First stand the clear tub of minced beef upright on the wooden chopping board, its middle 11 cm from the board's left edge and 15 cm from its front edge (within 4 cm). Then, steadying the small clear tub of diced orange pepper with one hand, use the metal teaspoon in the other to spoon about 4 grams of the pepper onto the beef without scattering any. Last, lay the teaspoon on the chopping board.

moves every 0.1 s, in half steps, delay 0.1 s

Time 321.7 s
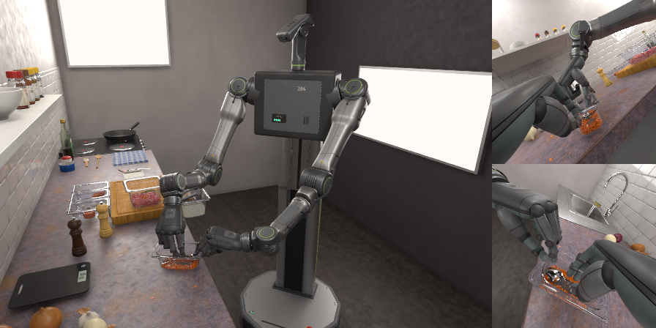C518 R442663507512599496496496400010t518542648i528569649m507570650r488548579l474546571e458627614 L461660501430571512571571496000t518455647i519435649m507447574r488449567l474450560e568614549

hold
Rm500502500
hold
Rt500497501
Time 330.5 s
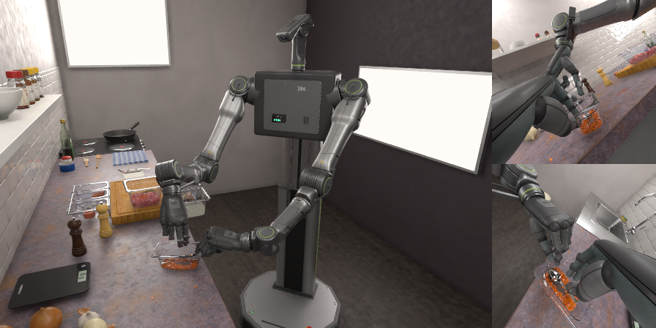C518 R444651506498600509532509406010t518542648i528569649m508570650r488548579l474546571e455619603 L461660501430571512571571496000t518455648i519435649m507447574r488449567l474450560e569614549

hold
hold
hold
hold
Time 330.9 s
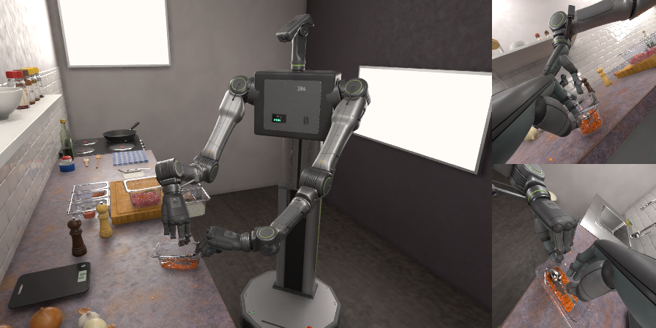C518 R445650506496600509535510407010t518542648i528569649m508570650r488548579l474546571e455619602 L461660501430571512571571496000t518455648i519435649m507447574r488449567l474450560e569614549

hold
Rt500495501i501507502m500497497
Rt500480503i499524504m498485484
Rt500461502i498540502m499479462
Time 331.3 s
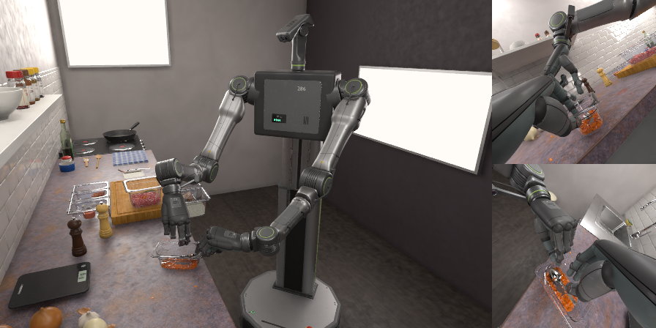C518 R445650506496600509535510407019t518535650i529579652m507564644r488548579l474546571e455619602 L461660501430571512571571496000t518455648i519435649m507447574r488449567l474450560e569614549

Rt500455498i494542497m500487452
Rt500466496i494530495m501497462
Ri493515496
Ri495505498
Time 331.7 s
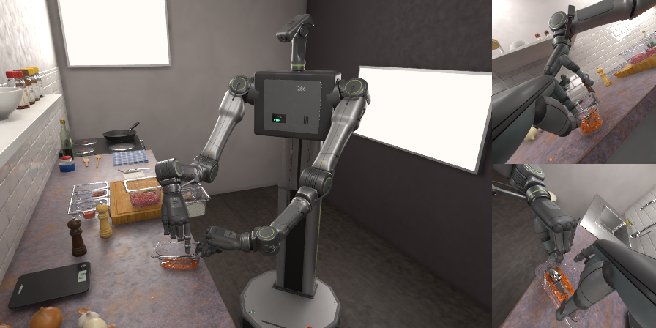C518 R445650506496600509535510407080t518489648i521624648m507550593r488548579l474546571e455619602 L461660501430571512571571496000t518455648i519435649m507447574r488449567l474450560e569614549

Rm500501496
hold
Rt500506501i499498501
Rt500509501i499495501
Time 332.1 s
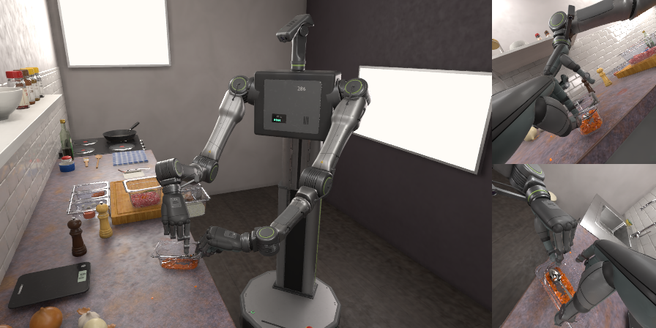C518 R445650506496600509535510407080t518489647i518622649m507551589r488548579l474546571e455619602 L461660501430571512571571496000t518455648i519435649m507447574r488449567l474450560e569614549

Rt500511501i500492501
Rt500511500i500491500
Rt500511500i500490500
Rt500511500i500490500
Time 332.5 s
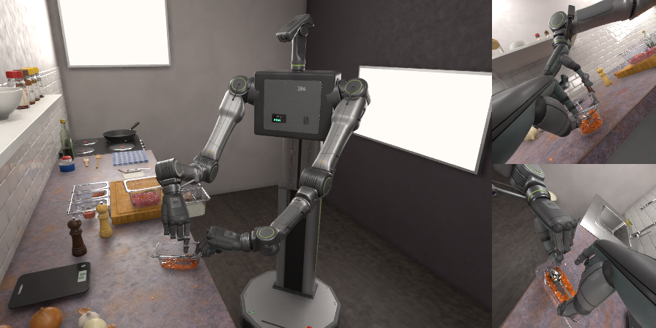C518 R445650506496599509535510407059t518504648i518610649m507551589r488548579l474546571e455619602 L461660501430571512571571496000t518455648i519435649m507447574r488449567l474450560e569614549

Rt500510500i500490500
Rt500511500i500490500
Rt500510500i500490500
Rt500509500i500490500
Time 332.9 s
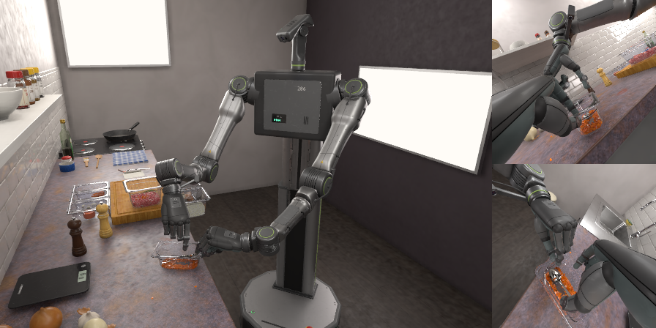C518 R445650506496600509535510407039t518517648i518596650m507551589r488548579l474546571e455619602 L461660501430571512571571496000t518455648i519435649m507447574r488449567l474450560e569614549

Rt500509500i500490500
Rt500509500i500489500
Rt500510500i500489500
Rt500510500i500488500
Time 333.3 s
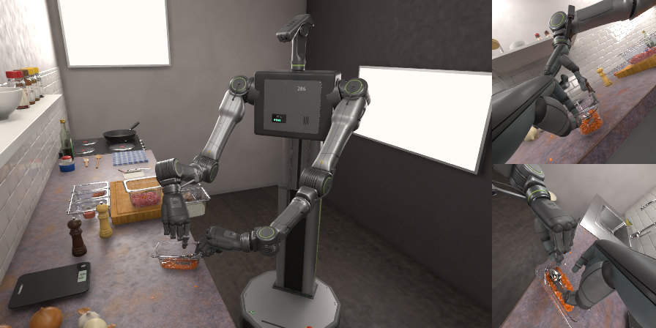C518 R445650506496600509535510407021t518528648i518584650m507551588r488548579l474546571e455619602 L461660501430571512571571496000t518455648i519435649m507447574r488449567l474450560e569614549

Rt500511500i500489500
Rt500510500
Rt500504500i500494500
Rt500501499i500496499
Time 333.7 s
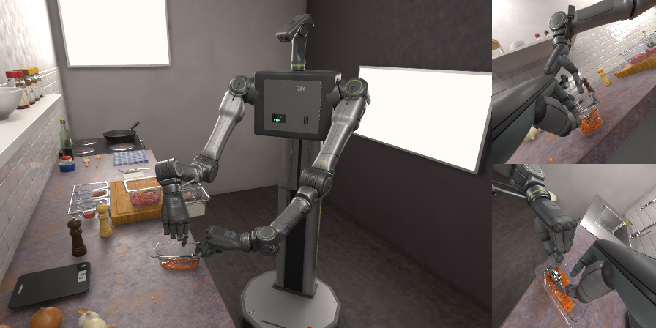C518 R445650506496599509535510407004t518540648i518572650m507551588r488548579l474546571e455619602 L461660501430571512571571496000t518455648i519435649m507447574r488449567l474450560e569614549

Rt500505498i501492498m500500499r500500499l501500499
Rt500502500i500499500m500501500r500501500l501500500
Rr500501500
Rr500500501
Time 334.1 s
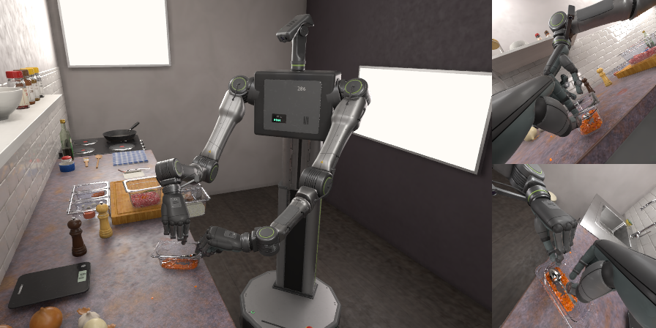C518 R445650506496600509535510407001t518542648i519569650m507552588r488548579l475546571e455619602 L461660501430571512571571496000t518455648i519435649m507447574r488449567l474450560e569614549

Ri500501500
hold
hold
hold
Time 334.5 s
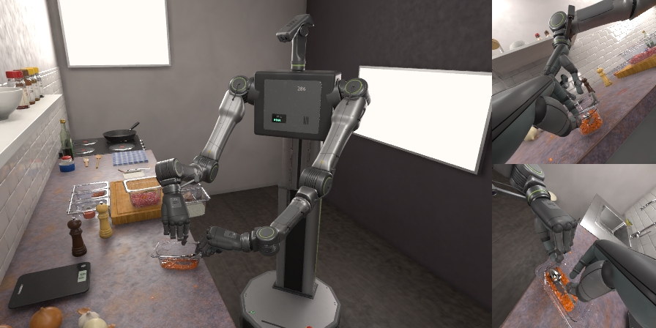C518 R445650506496600509535510407001t518542648i519569649m507552589r488548579l475546571e455619602 L461660501430571512571571496000t518455648i519435649m507447574r488449567l474450560e569614549

hold
hold
hold
hold
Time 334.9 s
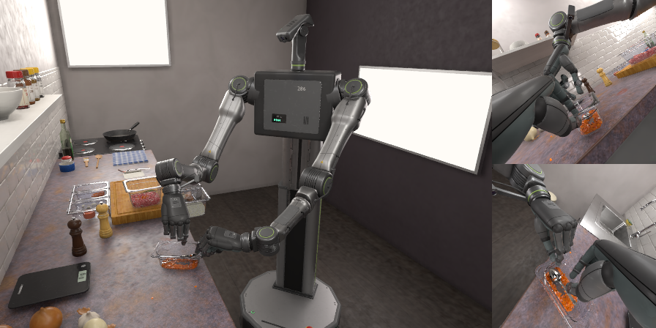C518 R445650506496600509535510407001t518542648i519569649m507552589r488548579l475546571e455619602 L461660501430571512571571496000t518455648i519435649m507447574r488449567l474450560e569614549

hold
hold
hold
hold
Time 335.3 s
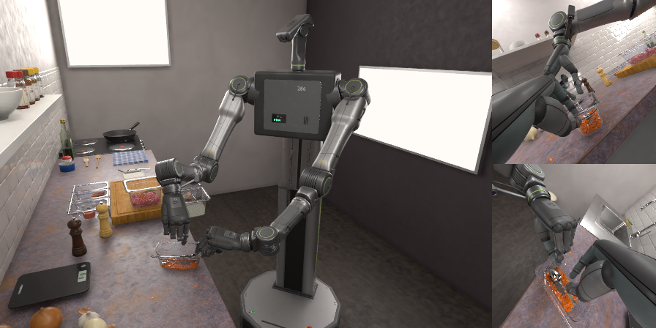C518 R445650506496600509535510407001t518542648i519569649m507552589r488548579l475546571e455619602 L461660501430571512571571496000t518455648i519435649m507447574r488449567l474450560e569614549

hold
hold
hold
hold
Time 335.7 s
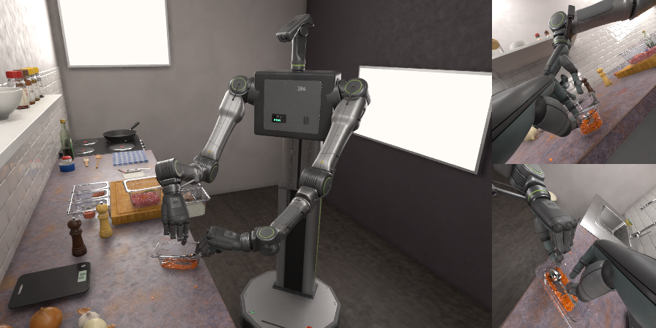C518 R445650506496600509535510407001t518542648i519569649m507552589r488548579l475546571e455619602 L461660501430571512571571496000t518455648i519435649m507447574r488449567l474450560e569614549

hold
hold
hold
hold
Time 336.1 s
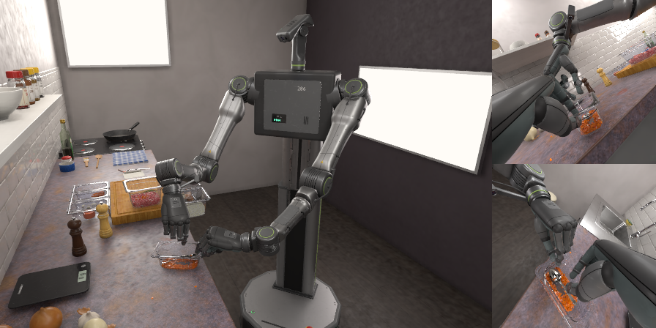C518 R445650506496600509535510407001t518542648i519569649m507552589r488548579l475546571e455619602 L461660501430571512571571496000t518455648i519435649m507447574r488449567l474450560e569614549

hold
hold
hold
hold
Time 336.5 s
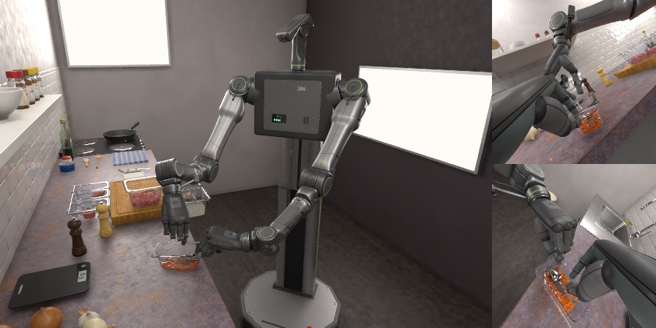C518 R445650506496600509535510407001t518542648i519569649m507552589r488548579l475546571e455619602 L461660501430571512571571496000t518455648i519435649m507447574r488449567l474450560e569614549

hold
hold
hold
hold
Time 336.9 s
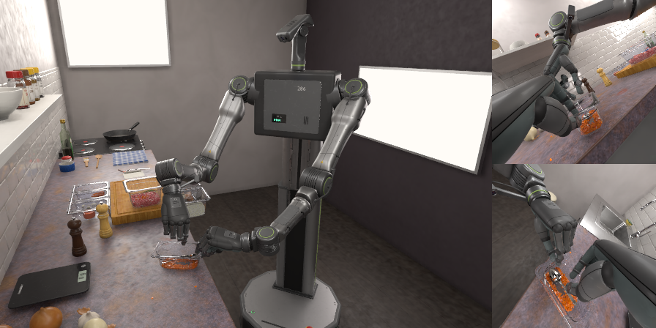C518 R445650506496600509535510407001t518542648i519569649m507552589r488548579l475546571e455619602 L461660501430571512571571496000t518455648i519435649m507447574r488449567l474450560e569614549

hold
hold
hold
hold
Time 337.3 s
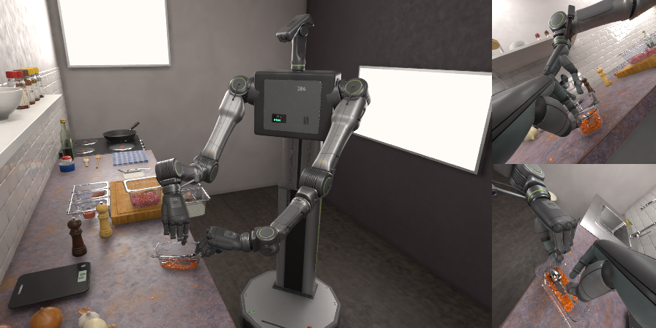C518 R445650506496600509535510407001t518542648i519569649m507552589r488548579l475546571e455619602 L461660501430571512571571496000t518455648i519435649m507447574r488449567l474450560e569614549

hold
hold
hold
hold
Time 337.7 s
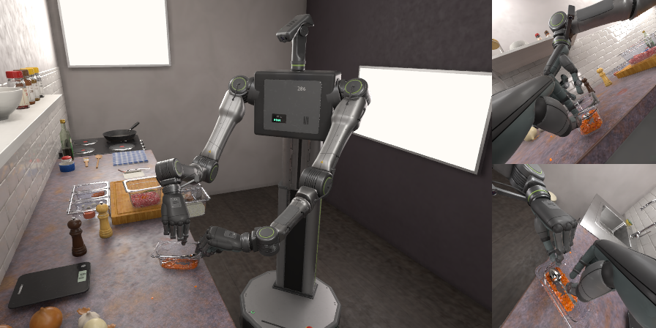C518 R445650506496600509535510407001t518542648i519569649m507552589r488548579l475546571e455619602 L461660501430571512571571496000t518455648i519435649m507447574r488449567l474450560e569614549

hold
hold
hold
hold
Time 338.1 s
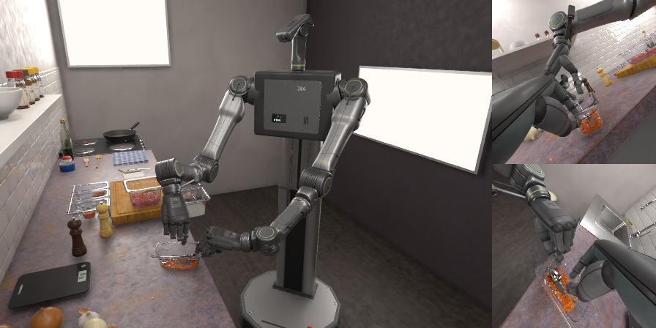C518 R445650506496600509535510407001t518542648i519569649m507552589r488548579l475546571e455619602 L461660501430571512571571496000t518455648i519435649m507447574r488449567l474450560e569614549

hold
hold
hold
hold
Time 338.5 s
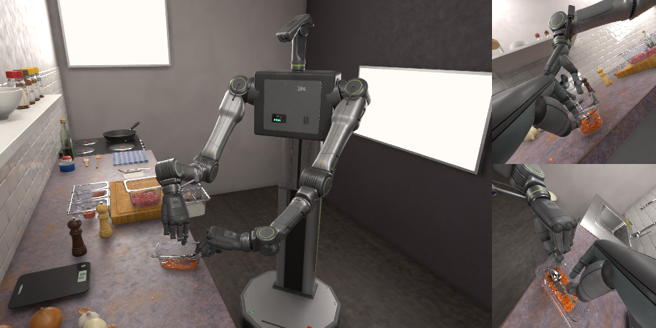C518 R445650506496600509535510407001t518542648i519569649m507552589r488548579l475546571e455619602 L461660501430571512571571496000t518455648i519435649m507447574r488449567l474450560e569614549

hold
hold
hold
hold
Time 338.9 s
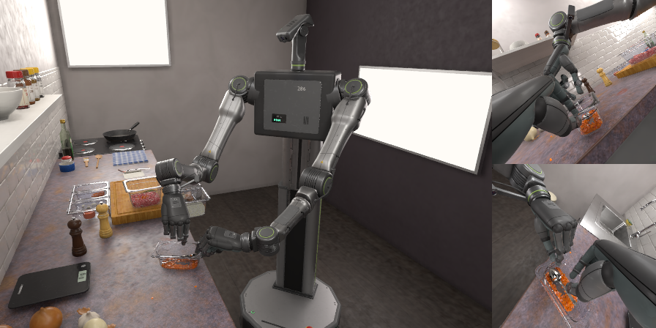C518 R445650506496600509535510407001t518542648i519569649m507552589r488548579l475546571e455619602 L461660501430571512571571496000t518455648i519435649m507447574r488449567l474450560e569614549

hold
hold
hold
hold
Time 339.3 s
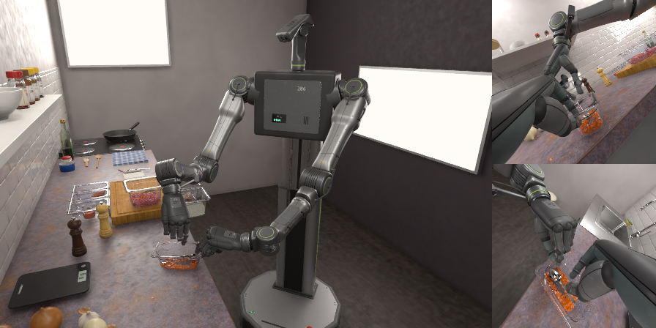C518 R445650506496600509535510407001t518542648i519569649m507552589r488548579l475546571e455619602 L461660501430571512571571496000t518455648i519435649m507447574r488449567l474450560e569614549

hold
hold
hold
R502510500
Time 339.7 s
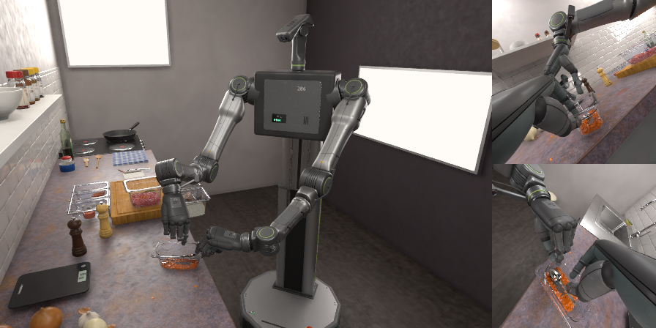C518 R445650506496600509535510407001t518542648i519569649m507552589r488548579l475546571e455619602 L461660501430571512571571496000t518455648i519435649m507447574r488449567l474450560e569614549

R500522500498500500500
R500534500496500497500
R500538500494500497500
R500538500494500497500
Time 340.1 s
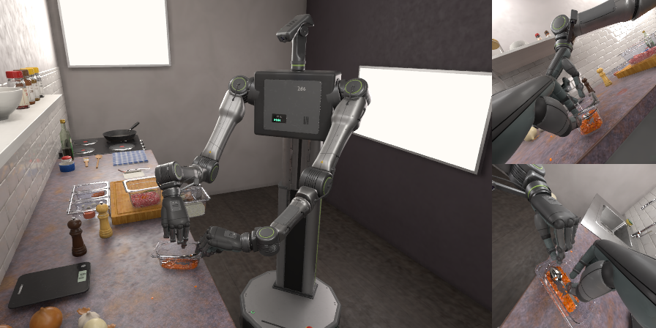C518 R444655506497600508535508407001t518542648i519569649m507552589r488548579l475546571e455620603 L461660501430571512571571496000t518455648i519435649m507447574r488449567l474450560e569614549

R500534500494500497500
R502522500
hold
hold
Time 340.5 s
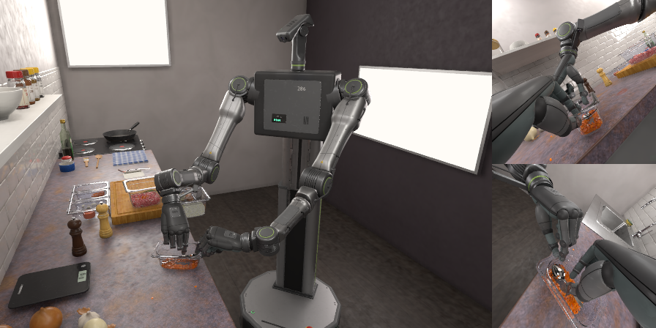C518 R444660506499600506535506407001t518542648i519569649m507552589r488548579l475546571e456621605 L461660501430571512571571496000t518455648i519435649m507447574r488449567l474450560e569614549

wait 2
R502502500
R502506500
R504508501498500502500
R504510503
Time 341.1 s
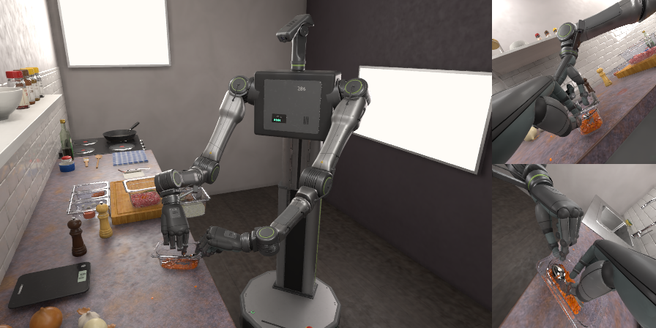C518 R444661506499600506535506407001t518542648i519569649m507552589r488548579l475546571e456621605 L461660501430571512571571496000t518455648i519435649m507447574r488449567l474450560e569614549

R504510503
R502510502
R502510500
R502510500
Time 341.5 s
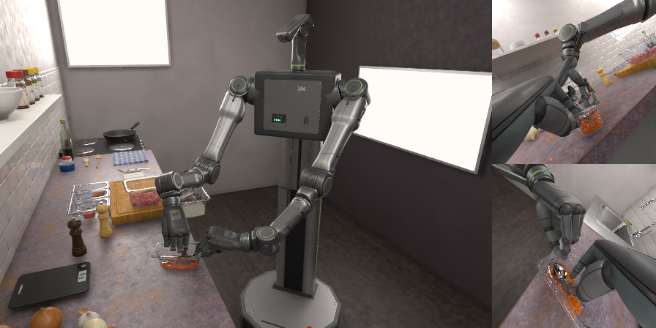C518 R444663506498600505535505406001t518542648i519569649m507552589r488548579l475546571e457622606 L461660501430571512571571496000t518455648i519435649m507447574r488449567l474450560e569614549

R504510501
R504508503
R504510503
R502508502
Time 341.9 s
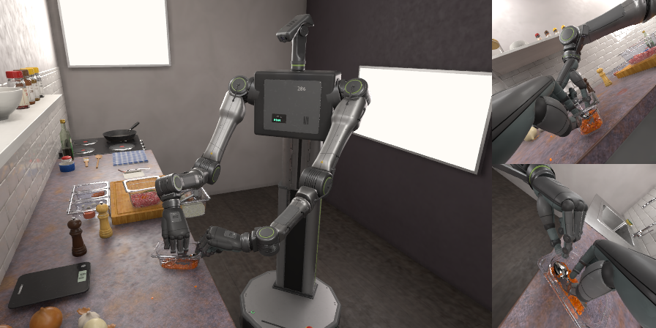C518 R444665506498600505535505406001t518542648i519569649m507552589r488548579l475546571e457622606 L461660501430571512571571496000t518455648i519435649m507447574r488449567l474450560e569614549

R502506500
hold
Rm500499500
R504498503
hold
Rm501500500
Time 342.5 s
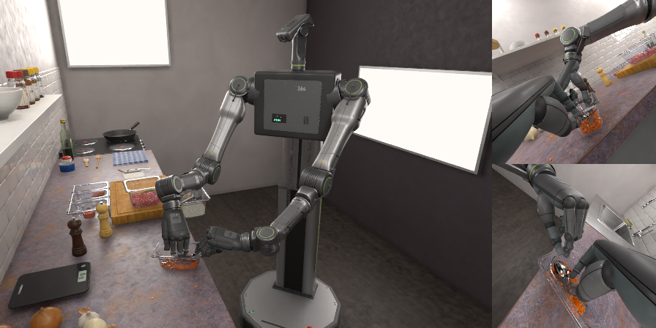C518 R444665506498600504535505406001t518542648i519569649m507552589r488548579l475546571e457622606 L461660501430571512571571496000t518455648i519435649m507447574r488449567l474450560e568614549

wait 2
Rm500500499
R502498502496500499500
R501498504492500497500
R501500504488500496500
R501502504488500496500m499500500
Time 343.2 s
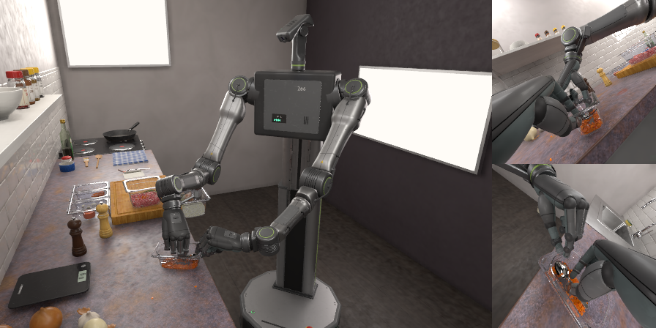C518 R444666506499600502535502406001t518542648i519570649m508552588r488548579l475546571e457623608 L461660501430571512571571496000t518455648i519435649m507447574r488449567l474450560e569614549

R502502502490500496500
hold
R502500502
hold
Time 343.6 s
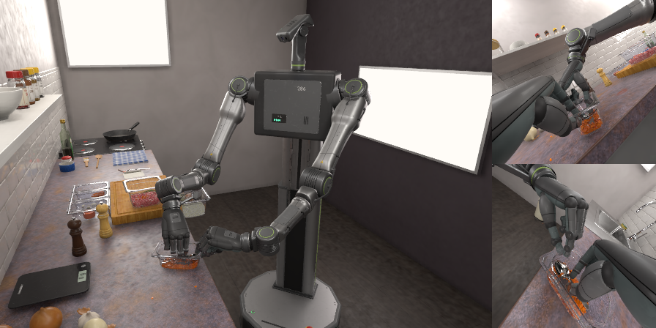C518 R444666506501600497535497406001t518542648i519570649m507552588r488548579l475546571e456624610 L461660501430571512571571496000t518455648i519435649m507447574r488449567l474450560e569614549

hold
Rt500502500i500498500
Rt500505500i500495500
Rt500505500i501495500
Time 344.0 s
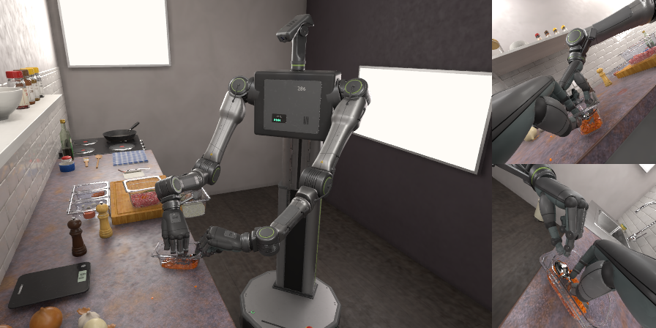C518 R444666506501600497535497406000t518543648i519568650m507552588r488548579l475546571e456624610 L461660501430571512571571496000t518455648i519435649m507447574r488449567l474450560e569614549

Rt500505500i501494500
Rt500503499i501496499r500500499
Rt501506497i501493497m501500497r500500497l500500497
Rm501500496r500500496
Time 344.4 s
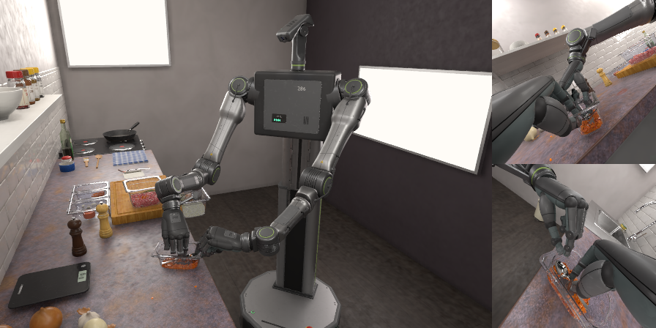C518 R444666506501600497535497406000t518545649i519566650m507552588r488548579l475546571e456624610 L461660501430571512571571496000t518455648i519435649m507447574r488449567l474450560e569614549

Rt500509498i501492498l501500497
Rm500500496r500500497l501501497
Rm500500496r500500497
Ri501491497m500500496r500500497l500500497
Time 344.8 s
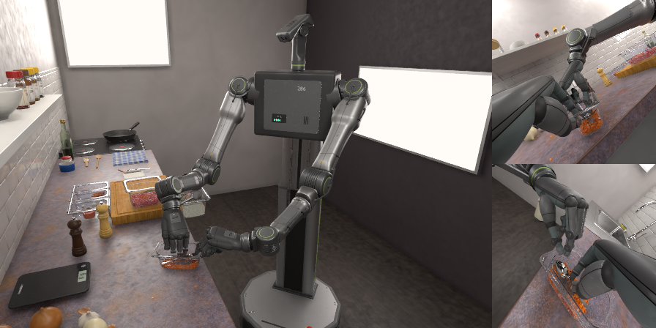C518 R444666506501600497535497406000t518546648i519565650m508552582r489548573l475547566e456624610 L461660501430571512571571496000t518455648i519435649m507447574r488449567l474450560e569614549

Rm500500496r500501497l500500497
hold
hold
Rm500501499r499501498l500501499
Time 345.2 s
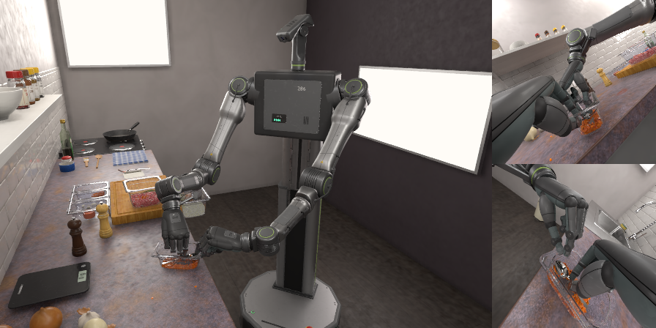C518 R444666506501600497535497406000t518546649i519565650m508552578r489548571l475547564e456624610 L461660501430571512571571496000t518455648i519435649m507447574r488449567l474450560e569614549

hold
hold
hold
R504492503500504500500
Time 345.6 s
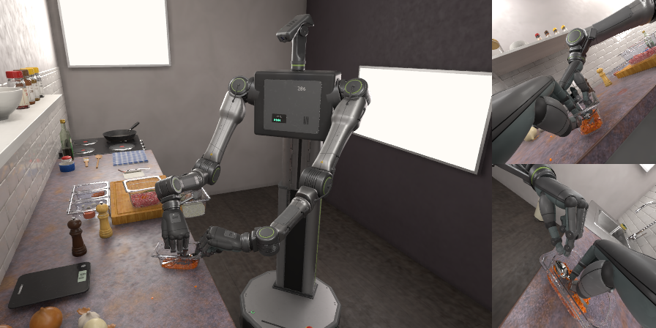C518 R444666506501600497535497406000t518546649i519565650m508553578r488549569l474548563e456624610 L461660501430571512571571496000t518455648i519435649m507447574r488449567l474450560e569614549

R504488503500508500500
R503482505498510500500
R503480505498510502500
R503480505500512502500
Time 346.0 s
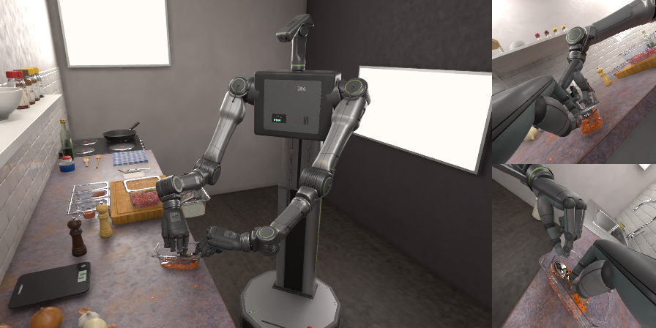C518 R444665506501600497531497405000t518546649i519565650m508553578r488549569l474548563e457625611 L461660501430571512571571496000t518455648i519435649m507447574r488449567l474450560e569614549

R502482502500512500500
R502486502
R502492502500504500500
L504496503
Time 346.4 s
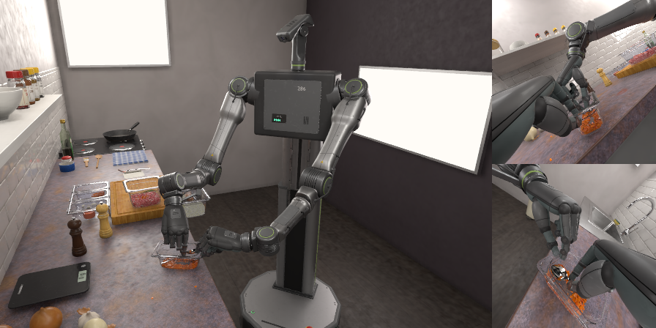C518 R444662506501600497526497403000t517546648i519564650m508553578r488549569l474548563e458626612 L461660501430571512571571496000t518455648i519435649m507447574r488449567l474450560e568614549

hold
hold
hold
Rt502508498i501493498r500501500
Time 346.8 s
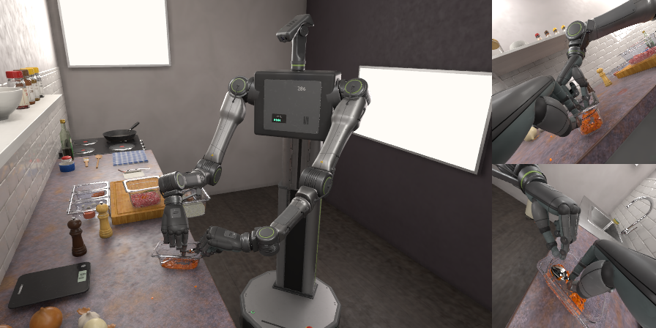C518 R444662507500600497526497403000t517546648i519564650m508553578r488549569l474548563e458626612 L461660501430571512571571496000t518455648i519435649m507447574r488449567l474450560e568614549

hold
R502490502500504502500
R504476503499508504500
R503462505499514508500
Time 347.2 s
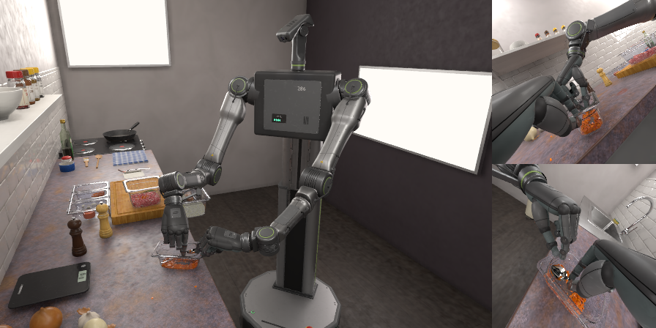C518 R444662507500600497525497403000t518548648i520563649m508553578r488550569l474548563e458626612 L461660501430571512571571496000t518455648i519435649m507447574r488449567l474450560e568614549

R501452506500516512500i501494498
R494446513502518516500
R504506501500496498500
hold
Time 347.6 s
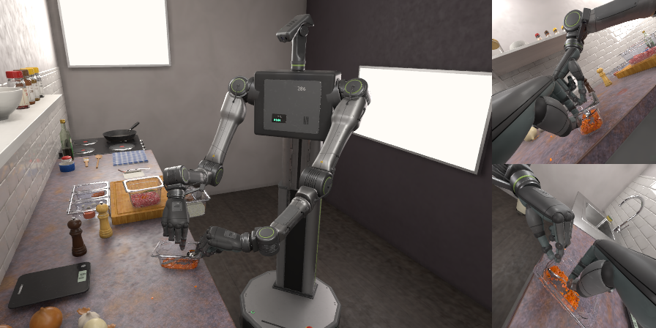C518 R443655508494600496517498401000t518549648i520562649m508553578r488550569l474548563e460627612 L461660501430571512571571496000t518455648i519435649m507447574r488449567l474450560e568614549

R507532495 L504496503
hold
hold
hold
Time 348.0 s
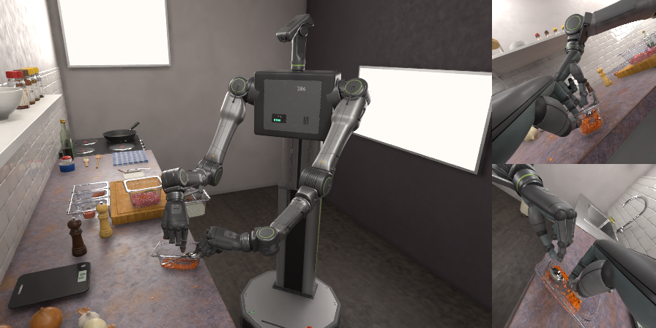C518 R444659507498600497521497402000t518549648i520562649m508553578r488550569l474548563e459626612 L461660501430571512571571496000t518455648i519435649m507447574r488449567l474450560e568614549

Lt502492498
hold
hold
hold
